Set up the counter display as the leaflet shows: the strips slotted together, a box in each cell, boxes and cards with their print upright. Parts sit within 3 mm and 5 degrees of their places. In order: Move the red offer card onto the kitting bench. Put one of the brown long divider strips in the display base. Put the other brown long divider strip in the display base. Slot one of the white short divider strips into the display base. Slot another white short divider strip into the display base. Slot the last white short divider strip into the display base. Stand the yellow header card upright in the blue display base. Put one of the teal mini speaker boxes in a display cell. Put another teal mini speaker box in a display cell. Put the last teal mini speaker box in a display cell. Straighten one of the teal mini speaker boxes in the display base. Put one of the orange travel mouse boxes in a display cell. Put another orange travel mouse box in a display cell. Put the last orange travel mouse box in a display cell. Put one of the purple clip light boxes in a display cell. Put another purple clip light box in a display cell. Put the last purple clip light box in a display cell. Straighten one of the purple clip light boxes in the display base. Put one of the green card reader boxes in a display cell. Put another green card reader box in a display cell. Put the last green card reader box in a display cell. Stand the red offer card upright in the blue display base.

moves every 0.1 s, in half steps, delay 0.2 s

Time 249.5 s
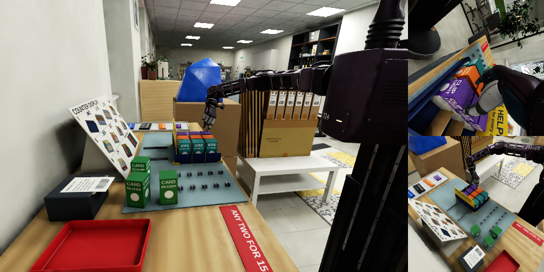C518 R504566489460591490523500403036t512506605i513572606m505537563r492534555l482533550e572506492

R501502497t500504500i500496500m500500499
R502506499t501500500i500500499
R502510499i500501500
R501512497t500499500i500502500
R501512497m500500501
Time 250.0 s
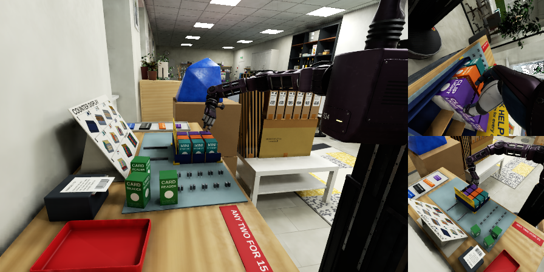C518 R504567489460591490523500403033t513508605i513571605m505537562r492534555l482533550e572507492

R501510497
R501510497
R503510496
R504510498
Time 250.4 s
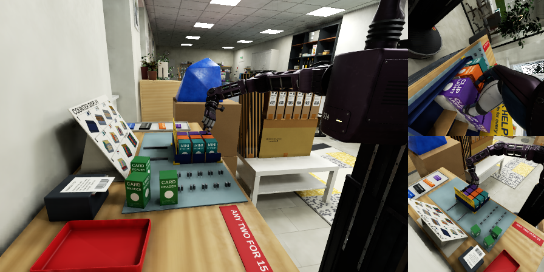C518 R504570489460591490523500403035t513507605i513572605m505536563r492534555l482533550e571508492

R502508499
R501504497
hold
hold
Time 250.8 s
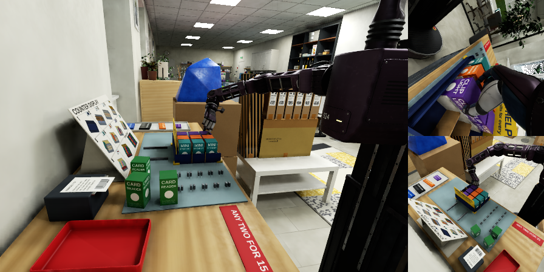C518 R504572489460591490523500403035t513507605i513572605m505537563r492534555l482533550e571509491

Rt500501500i500498500
Rt500504500i500495500
Ri500495500
Rt500499500i501500500
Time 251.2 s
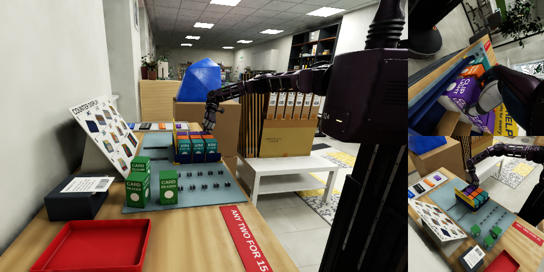C518 R504572489460591490523500403033t513508605i512570605m505537563r492534555l482533550e571509491

Rt500504500i500495500m500500499
Rt501510499i501489499m500500497r500500498l500500498
Rt501516498i501484498l501500498
Rm500500497r500500497
Rt500516498i501483498m500500497l501501498
Rr500500498
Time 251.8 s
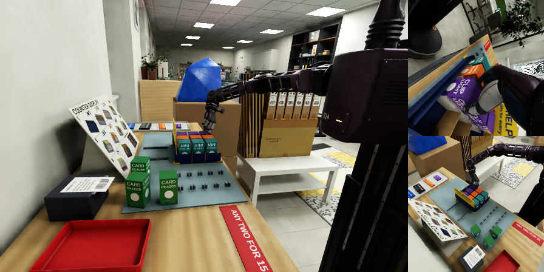C518 R504572489460591490523500403030t513510605i513569605m505537560r492534553l482533548e571509491

Rt501516498m500500497r500500498l500500498
Rr500500498l500500498
R501496497
R501494497i502484498m500500498r500500498l500500498
R501494497499502498500
R503496496497508499500
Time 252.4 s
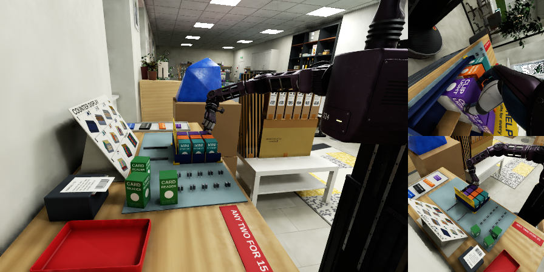C518 R504572489460591490523500403030t513510605i512568605m505537556r492534550l482533545e571509491

R503498496496508500500m500501498r500501499l500501499
R503498496
R503500496
R501502497
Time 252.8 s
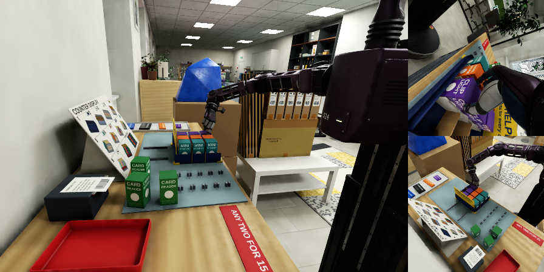C518 R504571489460591490519497402031t513510605i513568605m505537553r492534548l482534543e572509492

R502502499r499501499l500501500
hold
hold
R501500497
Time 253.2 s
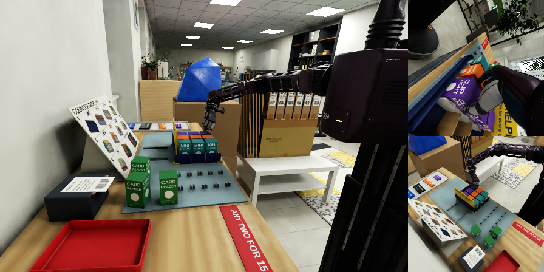C518 R504572489460591490519497402031t513510605i513568605m505538553r492535547l482535543e572509492

hold
R501498497
R501496497
hold
R500496496
R500498496
R501500497
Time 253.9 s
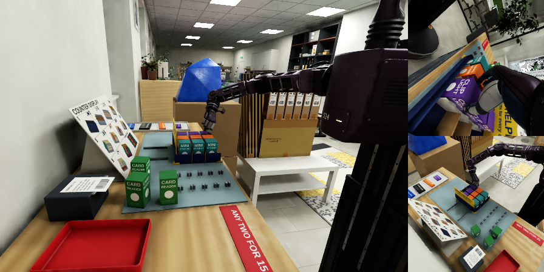C518 R504572488460591490519497402031t513510605i513568605m505538553r491535547l482535543e572509492

R501502497
hold
hold
Rt500510499i500489499r500501500
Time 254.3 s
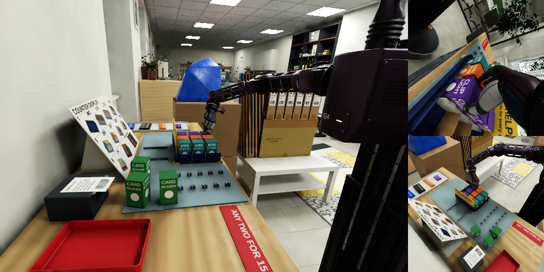C518 R504572488460591490519497402031t513510605i513568605m505538553r491535547l482535543e572509492

Rt500502500i500497500r500501500
Rt500498500i500502500r500499500
R502498499r500499500
hold
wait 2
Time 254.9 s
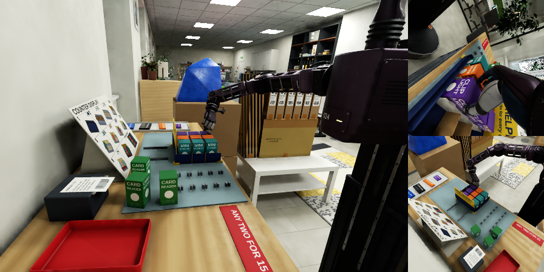C518 R504572488460591490519497402034t513508605i513571605m505538553r491535547l482535543e572509492

hold
R501498497
R501494497
R501492497
R501488497i501499500
R501486497
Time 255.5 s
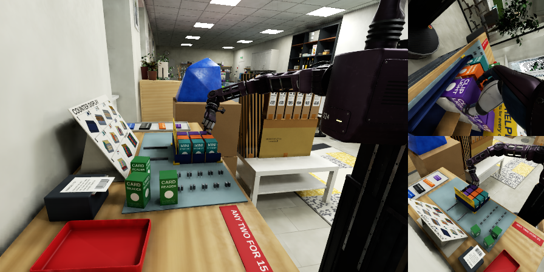C518 R504571488460591490519497402034t513507605i513571605m505538553r491535547l482535543e572509492

R501482497
R501478497
R503474496i499500500m500499504r500500502l500500502
R503476496m500498506r500499505l500498504
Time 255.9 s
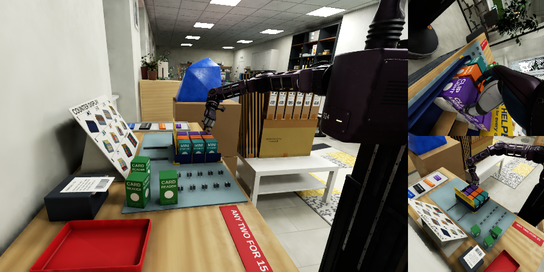C518 R504568488460591490519497402034t513507605i514570605m505538553r491535547l482535543e573508492

R501484497m500499507r500499504l501497504
Rm500500505l501499504
Rm500501504r500500502l500500502
Rl500500502
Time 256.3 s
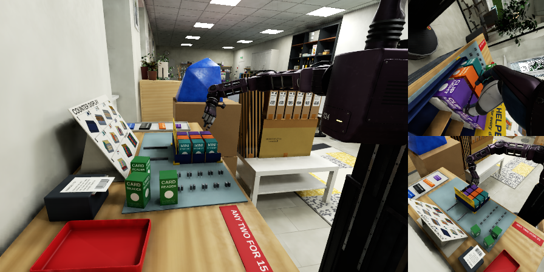C518 R504564488460591490519498402033t513507605i513570605m505536560r492534552l482533547e574507493

R501500493500502500500i500501500r500500502
R497500475500510500500r500500502
R490500452502518499500t500499500l500500501
R482498427500528500500e525486510
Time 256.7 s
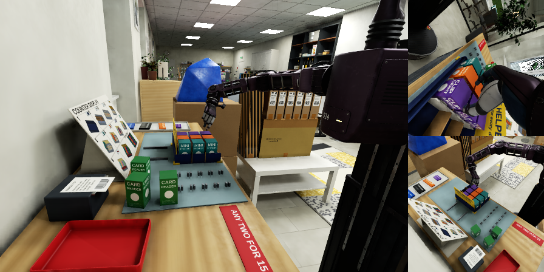C518 R503565485460591492514498401034t513507605i513571605m505537562r492534554l482533549e575506493

R478500410500534500500i500501500r500500501e520486508
R477500402500538500500e512486505
R476502401500540500500t500499500i500502500
R473500400500540500500i500501500
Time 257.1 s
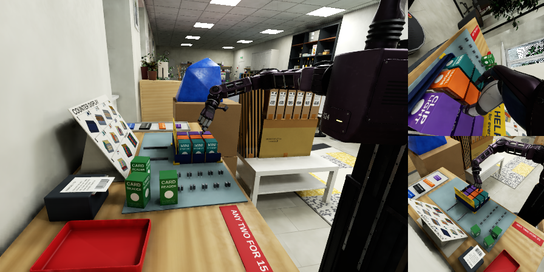C518 R499565467460592503489498401035t513507605i513572605m505537562r492534555l482533550e578504495

R474500401501538502500t500498500i500501500
R476500411501534502500i500501500
R482500422498530501500t500499500
R484500427498528501500t500499500i500501500
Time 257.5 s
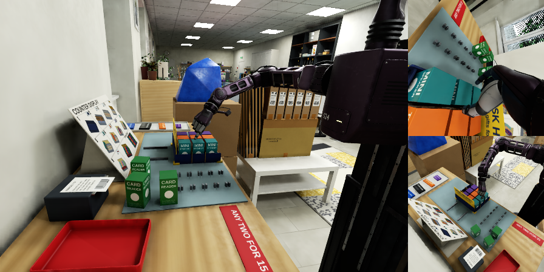C518 R494566451462592513466499406037t513505605i513573605m505537562r492534556l482533550e572500492

R484500426500528500500e455496476
R481500425500528500500t500499500i500501500
R479502421500532500500
R474500410500538500500t500499500i500502500
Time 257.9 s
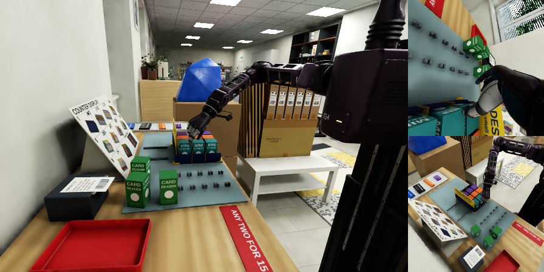C518 R490566436466592520448499415038t513504605i513574605m505537562r492534556l482533550e562498487

R472500402501540502500t500499500i500501500
R473500400501540502500t500499500i500501500
R474502401500540500500t500499500i500501500
R474502401500540500500t500499500e424514399
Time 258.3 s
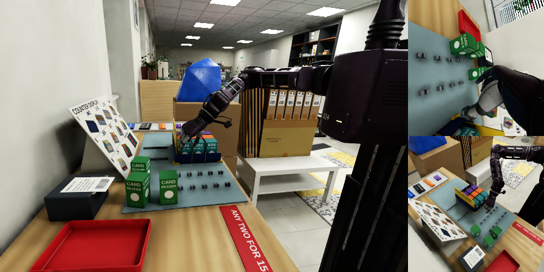C518 R485567417472592529426500432040t513503605i513575605m505537562r492534556l482533550e547505474

R474502401501540502500t500499500i500501500
R474500401501540502500t500499500i500501500e442506386
R476502405500538500500t500499500i500501500e449496374
R477502409502536499500i500501500e461480370
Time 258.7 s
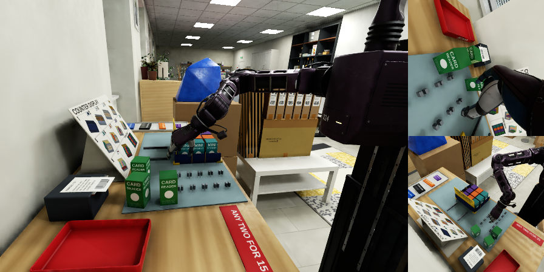C518 R479567396482592536410500457042t513502605i513576605m505537562r492534556l482533550e533508452

R481500425502530499500e474478388
R486498444501522502500e484476414
R494500470501512502500e493486450
hold
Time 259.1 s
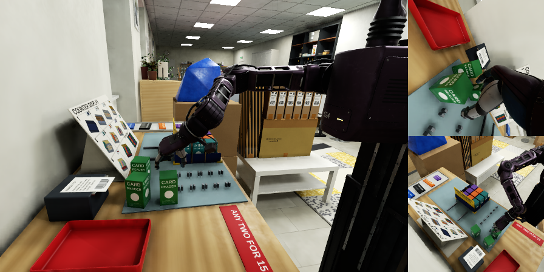C518 R475568381492591540402501478043t513501605i512577605m505537562r492534556l482533550e527504428

R502498499
hold
hold
hold
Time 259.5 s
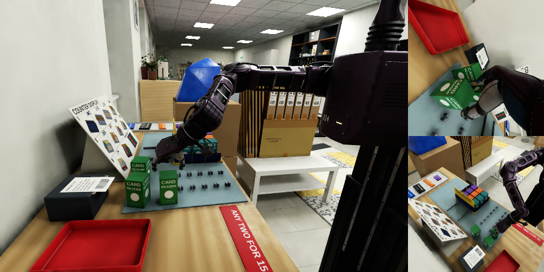C518 R475568379492591540402500480043t513501605i512577605m505537562r492534556l482533550e527503426

R503514496
R504528498
R502532499
R502526499e500512491
R504516498
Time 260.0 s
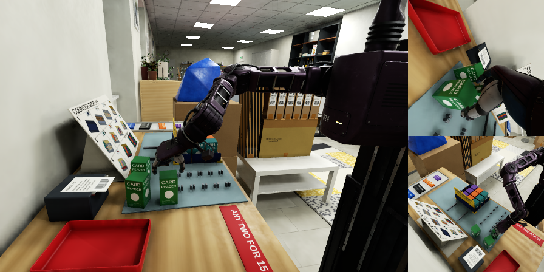C518 R475572379492591540402500480043t513501605i512577605m505537562r492534556l482533550e527506425

hold
hold
Rt500504500i500496500
hold
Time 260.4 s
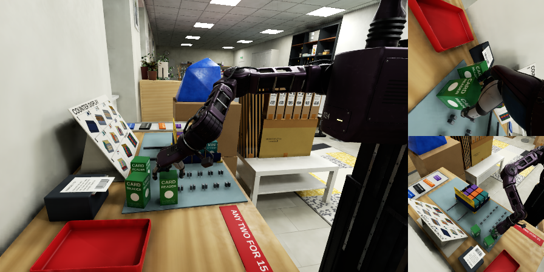C518 R475575379492591540402500480043t513501605i512577605m505537562r492534556l482533550e527507424

Rt500504500i500496500
Rt500504500i500495500
hold
Rt500503500i500495500
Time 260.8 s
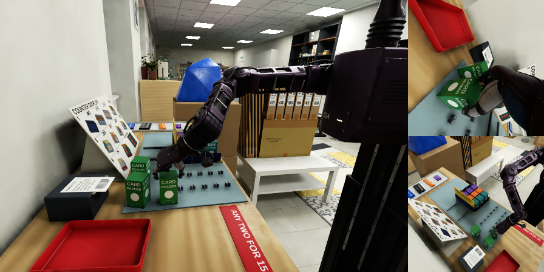C518 R475575379492591540402500480035t513506605i513571605m505537562r492534556l482533550e527507424

Rt500503500i500499500
Rt500501500i500498500
Rt500506500i501492500m500500499r500500499l501500499
Rt500512499i501486499m500500497r500500497l501500498
Rt501515499i502485498
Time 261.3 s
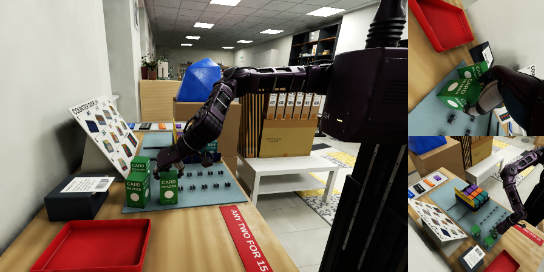C518 R475574379492591540402500480033t513508605i513569606m505537562r492534555l482533550e527507424

Rt501517498i501484497m500500497l501500498
Rm500500497r500500498l500500498
Ri501485498r500500498
Rm500500497r500500498l500500498
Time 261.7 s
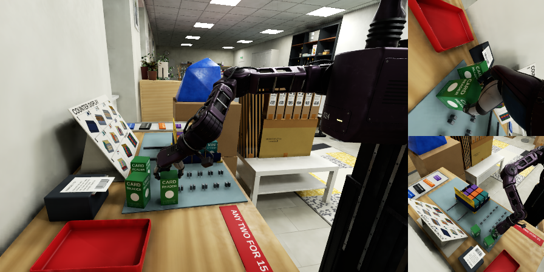C518 R475575379492591540402500480031t513509605i512567605m505537558r492534552l483533547e527507424

R502494499
R501476497m500500498r500500498l500501498
R502452499m500500498r500500498
R503424501
R505406511e504412513
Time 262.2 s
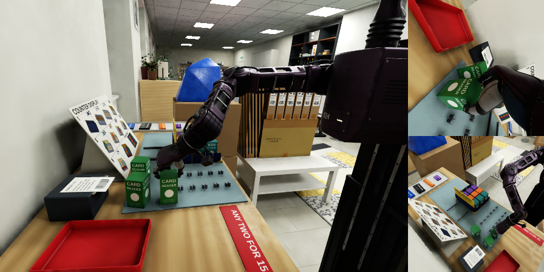C518 R475571379492591540402500479031t513509605i513568605m505537555r492533550l482534545e527504425

R518422542m500501499r500501499l500501499e511402537
R533452577e520420568
R541474598499502498500e527436582
R542484604e533450586
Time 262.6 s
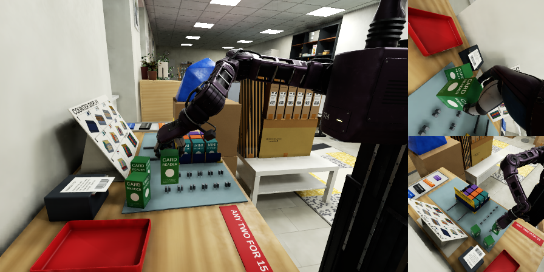C518 R478555388491591540402500479031t513509605i513568605m505538553r492534548l482535544e529487434

R543488606r500501499l500500499e540468594
R543488606e546480598
R540488605e552496601
R535488608
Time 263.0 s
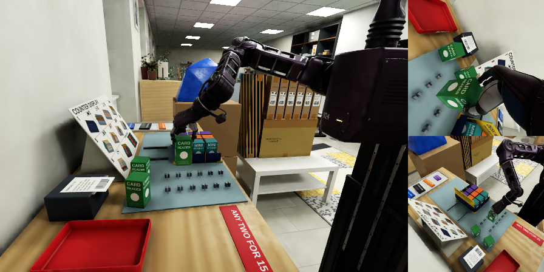C518 R486552407492592539402500480031t513509605i513568605m505538553r492535547l482535543e537479453

R528488607
R523486609
R517486607e577526585
R511486608502500499500e582542580
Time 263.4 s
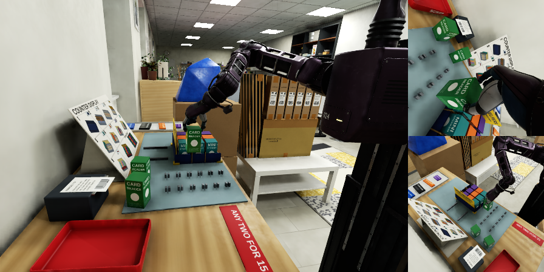C518 R492550431492592539402500480031t513509605i513568605m505538553r492535547l482535543e551480474

R503488610e579538566
R497486611502500499500e571528550
R489484610e561522537
R486486607e552516528
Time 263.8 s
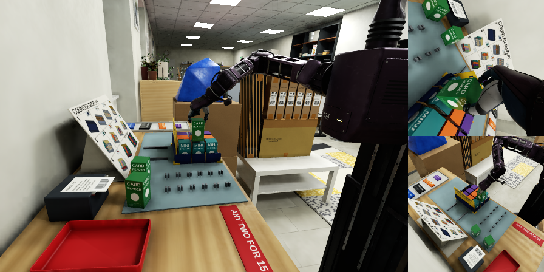C518 R493547454492591540402501480031t513509605i513568605m505538553r492535547l482535543e568487489

R481488607e538514519
R480488610e529518515
R480486608e521516510
R481490603502500499500
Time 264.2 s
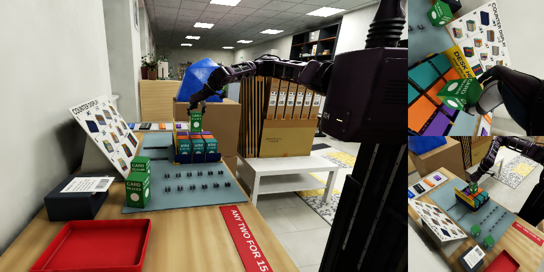C518 R490545478493591540402501480031t513509605i513568605m505538553r492535547l482535543e576491493

R486510576
R492536546
R496556520
R500562504
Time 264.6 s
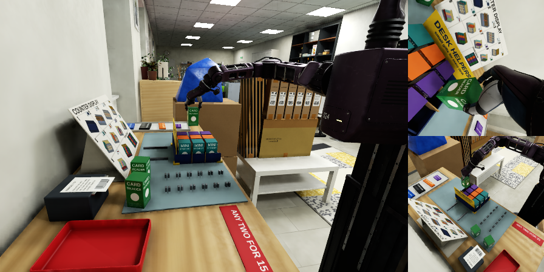C518 R486545497494591540402502480031t513509605i513568605m505538553r492535547l482535543e576493494

R501556497
R503542496
R503522496
hold
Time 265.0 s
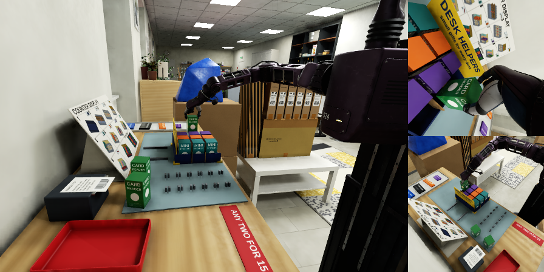C518 R486559499494591540402502480031t513509605i513568605m505538553r492535547l482535543e574497493

hold
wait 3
R502500499
R502504499
R504506498
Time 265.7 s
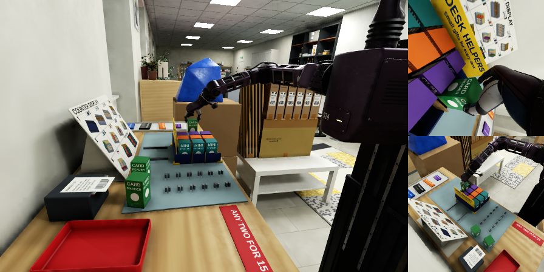C518 R486560499493591540402502480031t513509605i513568605m505538553r492535547l482535543e574497493

R503508496501498502500
R501510497
R501510497500500500500
R501510497
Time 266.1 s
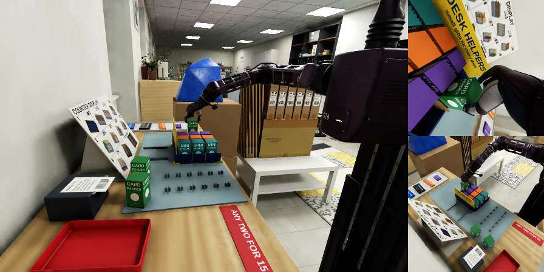C518 R486561499492591540402501479031t513509605i513568605m505538553r492535547l482535543e574498493

R501510497
R501510497
R503510496
R503510496
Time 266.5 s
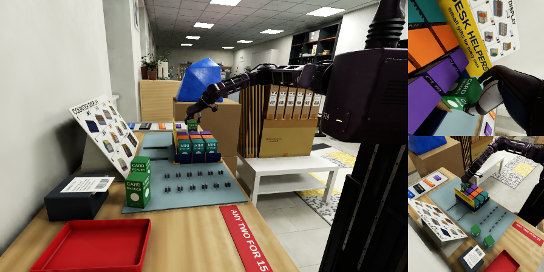C518 R486564499493591540402502479031t513509605i513568605m505538553r492535547l482535543e573499493

R501510497
R501510497
R501510497
R501510497
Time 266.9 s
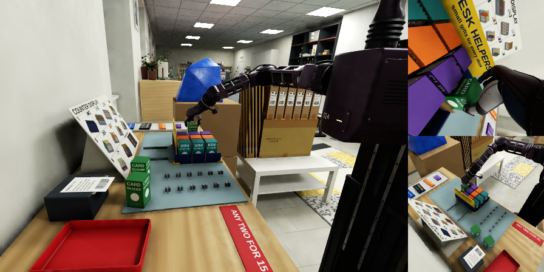C518 R486567499493591540402502479031t513509605i513568605m505538553r492535547l482535543e573500493

R501510497
R503510496
R503510496
R503510496
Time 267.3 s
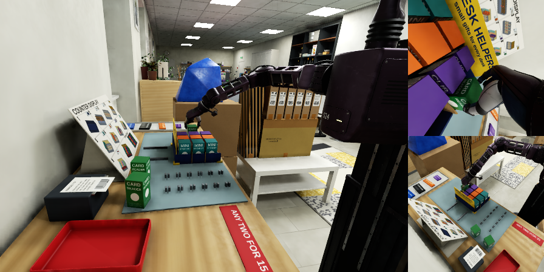C518 R486569499493591540402501479031t513509605i513568605m505538553r492535547l482535543e572501492

R502508499
R502508499
R501510497
R501510497e495498498
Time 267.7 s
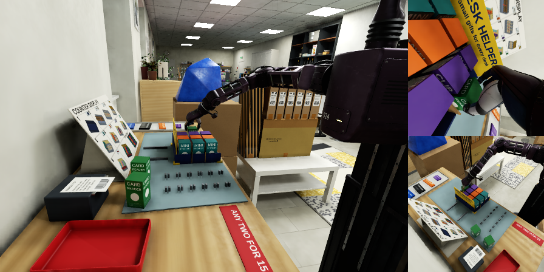C518 R486572499493591540402502479031t513509605i513568605m505538553r492535547l482535543e572502492

R501508497
R501504497
hold
hold
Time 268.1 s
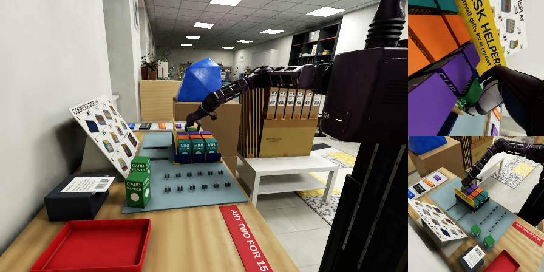C518 R486574499493591540402502479031t513509605i513568605m505538553r492535547l482535543e571502492

Rt501510499i500490499r500501500
Rt500502500i500498500r500501500
Rt500498500i500502500r500499500
Rt500497500i501503500r500499500
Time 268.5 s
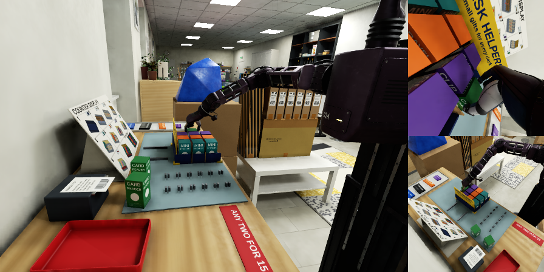C518 R486574499493591540402501479033t513508604i512569605m505538553r492536547l482535543e571502492

hold
Ri500501500
Ri500501500m500499503r500500502l500499502
Rt500501500m500500505r500499505l501498505
Rt500501500m500500505l500499503
Rm500500505l500500502
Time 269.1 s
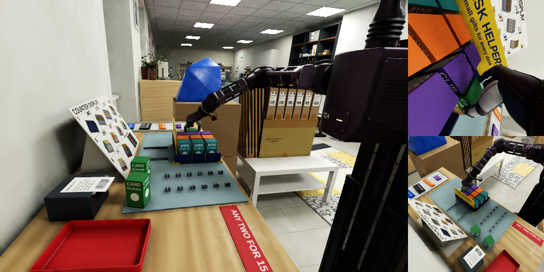C518 R486574499493591540402502479036t513506604i513572605m505537557r492534551l482533546e571502492

R501490497m500499504r500500502l500500501
R501472497m500499503
R501452493r500500503l501500503
R497430481498502501500m500500501
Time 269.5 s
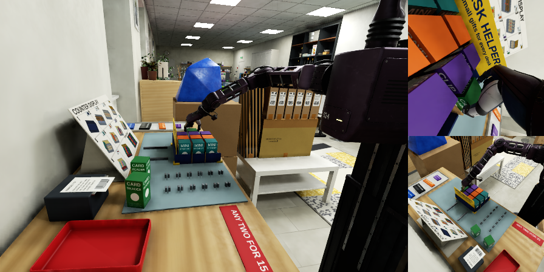C518 R486570499493591540402501479035t513506604i513572605m505537561r492534553l482533547e571501492

R492420461496502500500t500499500i500501500
R483432435493504499500l500500501
R476450411493506499500t500498500i500502500e470474484
R473464400491508500500e457472476
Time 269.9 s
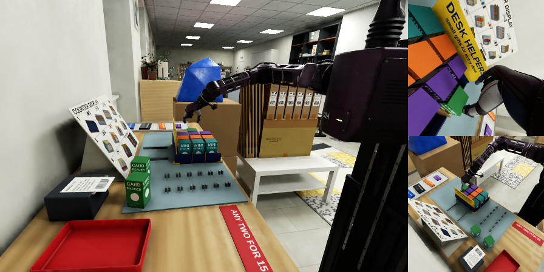C518 R483556489494593537402501481036t513506604i513573605m505537562r492534555l482533550e572496492

R472470398491508500500t500498500i500502500e453476472
R475474399490508498500e452486470
R475474399488508499500t500498500i500502500e453486467
R474478397489508501500e447488461
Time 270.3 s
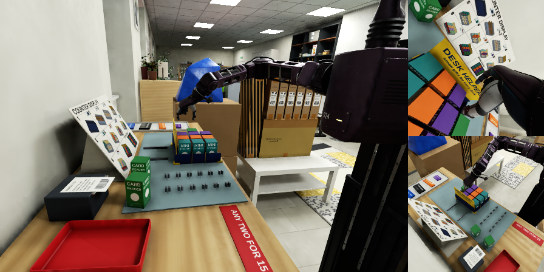C518 R478550470496595532401500487039t513504604i513575605m505537562r492534555l482533550e563492486

R473484395491508500500t500498500i500502500e444488454
R472490393491508500500e444490450
R473494395489508501500e448494448
R474502397489506501500e448500443
